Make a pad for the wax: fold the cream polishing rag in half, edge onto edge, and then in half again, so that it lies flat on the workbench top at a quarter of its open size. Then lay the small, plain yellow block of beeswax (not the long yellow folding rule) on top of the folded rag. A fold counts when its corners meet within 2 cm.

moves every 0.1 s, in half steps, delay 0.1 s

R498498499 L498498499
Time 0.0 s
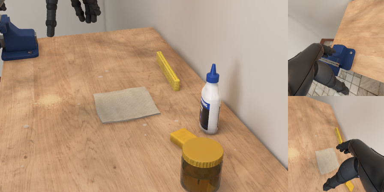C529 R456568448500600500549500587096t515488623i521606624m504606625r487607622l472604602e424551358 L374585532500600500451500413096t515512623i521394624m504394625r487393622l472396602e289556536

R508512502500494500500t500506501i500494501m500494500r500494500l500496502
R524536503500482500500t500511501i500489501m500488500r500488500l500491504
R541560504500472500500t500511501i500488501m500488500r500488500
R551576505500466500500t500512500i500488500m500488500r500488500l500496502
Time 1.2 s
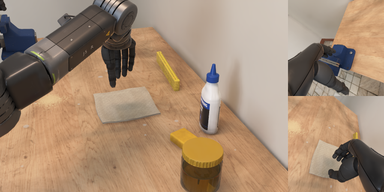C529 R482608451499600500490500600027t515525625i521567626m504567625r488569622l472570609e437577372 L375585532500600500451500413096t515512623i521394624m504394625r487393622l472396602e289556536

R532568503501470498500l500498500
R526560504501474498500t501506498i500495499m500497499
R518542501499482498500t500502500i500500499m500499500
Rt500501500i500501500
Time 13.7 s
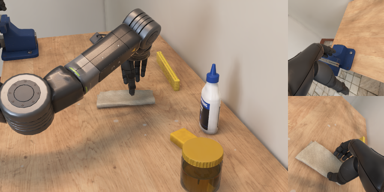C529 R489620472500600500481500598050t515514625i521579625m504579625r488580622l472582609e442592399 L374585532500600500451500413096t515512623i521394624m504394625r487393622l472396602e289556536

hold
R498498499
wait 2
R492494500498516499500t500506499i500495500m500496500r500495500l500495500
R485492500498530499500
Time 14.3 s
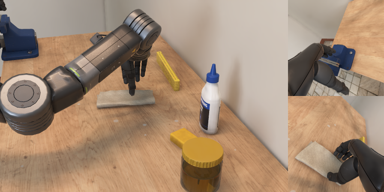C529 R489620472500600500482500598050t515515625i521579625m504579625r488580622l472582609e442592398 L374585532500600500451500413096t515512623i521394624m504394625r487393622l472396602e289556536

R484492499501540498500t500505500i500495500m500496500r500495500l500495500
R482492499502540499500t500503500i500496500m500496500r500496500l500496500e495486448
R484492499502540501500t500503500i500498500m500499500e495482455
R484490499500540500500t501517496i500492498m500496499
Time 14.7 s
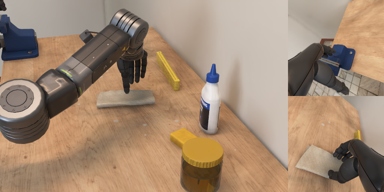C529 R486619472500600500504500600038t515521624i521573625m504574625r488574622l472576609e441591390 L374585532500600500451500413096t515512623i521394624m504394625r487393622l472396602e289556536

R483492501500540500500t500501500i500499500m500500501
R481492501502540501500t501512497i500493499m500496499
R481494501502540501500t500492502i500503501m500500501
R484494499500540500500
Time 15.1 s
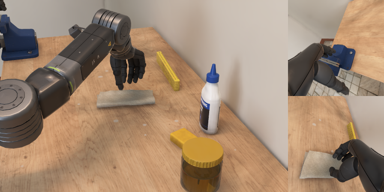C529 R483618472500600500533500594023t516531622i521567624m504571625r488572622l472574609e440587382 L374585532500600500451500413096t515512623i521394624m504394625r487393622l472396602e289556536

R484494499500540500500
R484494499500540500500
R483496501500542500500
R483498501500542500500
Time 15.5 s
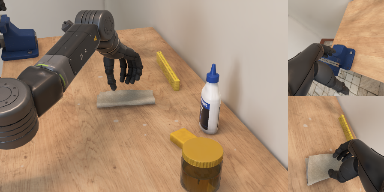C529 R481618472500600500554500584034t515523624i521571625m504572626r488572622l472574609e439585380 L374585532500600500451500413096t515512623i521394624m504394625r487393622l472396602e289556536

R483498501500542500500
R484498499500540500500
R484500499500540500500
R484502499500540500500
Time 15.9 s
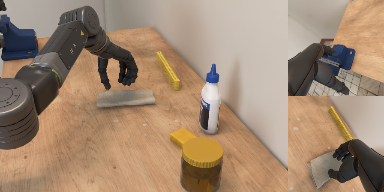C529 R478618472500600500577500563034t515522624i521571625m504572626r488572622l472574609e440587382 L374585532500600500451500413096t515512623i521394624m504394625r487393622l472396602e289556536

R483502501500540500500
R483502501500540500500
R482502499498540499500
R482502499498540499500
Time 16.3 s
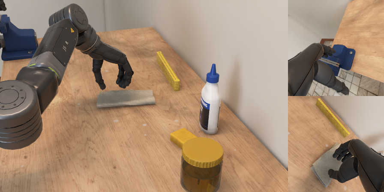C529 R475619472500600500590500544034t515522624i521571625m504572626r488572622l472574609e440589385 L374585532500600500451500413096t515512623i521394624m504394625r487393622l472396602e289556536

R483502501500540500500
R485502500500536500500
R489500501500524500500
hold
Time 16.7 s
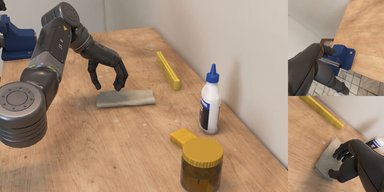C529 R473620472500600500599500516034t515522624i521571625m504572626r488572622l472574609e441593392 L374585532500600500451500413096t515512623i521394624m504394625r487393622l472396602e289556536

R496498499
hold
hold
R498508499
R498520499
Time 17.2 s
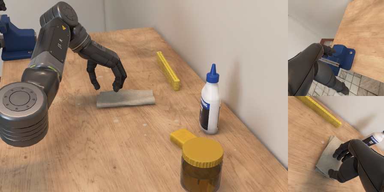C529 R472620472500600500599500514034t515522624i521571625m504572626r488572622l472574609e441594392 L374585532500600500451500413096t515512623i521394624m504394625r487393622l472396602e289556536

R498530499
R498530499
R498530499
R499526498
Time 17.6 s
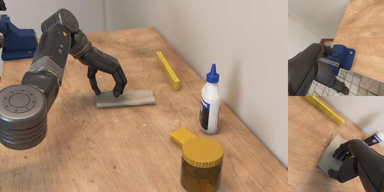C529 R472626472500600500599500514034t515522624i521571625m504572626r488572622l472574609e440595391 L374585532500600500451500413096t515512623i521394624m504394625r487393622l472396602e289556536

R499516498
hold
R496502499
hold
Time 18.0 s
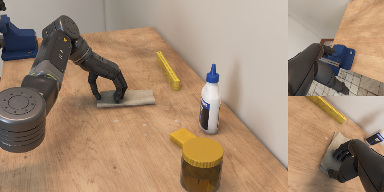C529 R473628472500600500599500514034t515522624i521571625m504571625r488572622l472574609e440596391 L374585532500600500451500413096t515512623i521394624m504394625r487393622l472396602e289556536

Rt499500500
Rt500505500i500496500m500495500r500495500l500495500
hold
R496504499t500505500i500496500m500495500r500495500l501495500
Rt500505500i500496500m500495500r500495500l501495500
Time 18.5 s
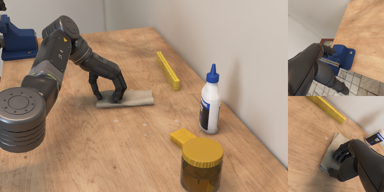C529 R473628472500600500599500514027t515526624i521568625m504567625r488568622l472570609e440596391 L374585532500600500451500413096t515512623i521394624m504394625r487393622l472396602e289556536

Ri500496500m500495500r500495500l500495500
Rt500505500i500496500m500495500r500495500l500495500
Rt500505500i500496500m500495500r500495500l500495500
Rt500505500i500496500m500495500r500495500l500495500
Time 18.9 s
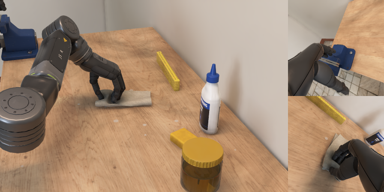C529 R473628472500600501599499514018t515530625i521563625m504562625r488562622l472563609e440596391 L374585532500600500451500413096t515512623i521394624m504394625r487393622l472396602e289556536

R496506499t500506500i500496500m500495500r500495500l500495500
Rt500506500i500496500m500495500r500495500l500494500
R496504499t500507499i500496500m500495500r500495500l500494500
Rt500508499i500495500m500494500r500494500l500494500
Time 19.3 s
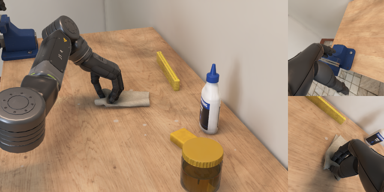C529 R473628472501600501599499514009t515534625i521559625m504557626r488556622l472556609e440596391 L374585532500600500451500413096t515512623i521394624m504394625r487393622l472396602e289556536

Rt500503499i500495500m500494499r500494500l500494500
Ri500494500m500499499r500494500
Ri500493499
Ri500492498
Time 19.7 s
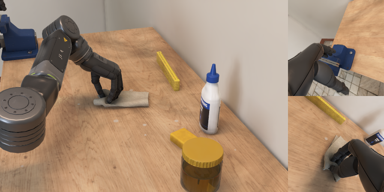C529 R473628472501600501599499514007t515533625i521555627m504555626r487548622l472550610e440596391 L374585532500600500451500413096t515512623i521394624m504394625r487393622l472396602e289556536

Rt501512497m500497499r500499499
Rt503527490i498485494m500493497
Rt505540480i498478489m501489495
R496504499t506542476i498475487m501488494
hold
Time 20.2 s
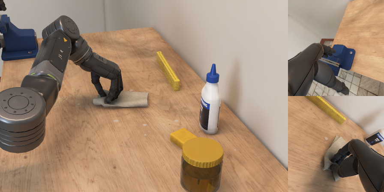C529 R473628472500600501599499514002t515537624i520554626m504554625r487548622l472549609e440596391 L374585532500600500451500413096t515512623i521394624m504394625r487393622l472396602e289556536

Rt506540477
Rm500488494
hold
hold
R500482500
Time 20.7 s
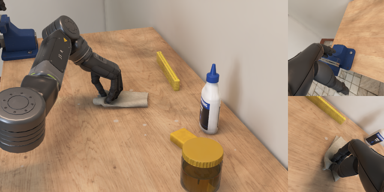C529 R473628472500600501599499514001t515538624i521554626m503554625r487547622l472549609e440596391 L374585532500600500451500413096t515512623i521394624m504394625r487393622l472396602e289556536

R504466499
R512452502499502502500i498474487
R518448501
R527448502499502504500
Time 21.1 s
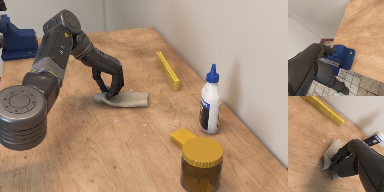C529 R474623472499600500599501513000t515539624i521554626m503553625r487547621l472549609e441594393 L375585532500600500451500413096t515512623i521394624m504394625r487393622l472396602e289556536

R535456502498502506500
R543472503500504506500
R549490502500504506500
R545510503498504506500
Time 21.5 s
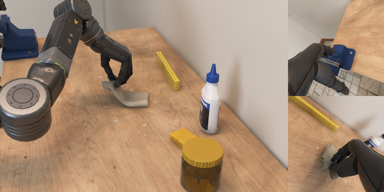C529 R481616473496600500599504512000t515539624i521554626m503553625r487547621l472549609e442594397 L374585532500600500451500413096t515512623i521394624m504394625r487393622l472396602e289556536

R537524503499502504500
R523530501499502504500
R513526498
R502516499
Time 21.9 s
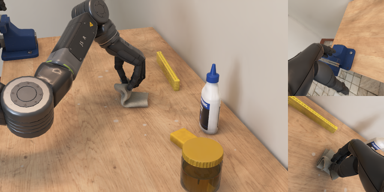C529 R489621473492600499599508510000t515539624i521554626m503553625r487547621l472549609e442595400 L375585532500600500451500413096t515512623i521394624m504394625r487393622l472396602e289556536

hold
hold
hold
R505496497
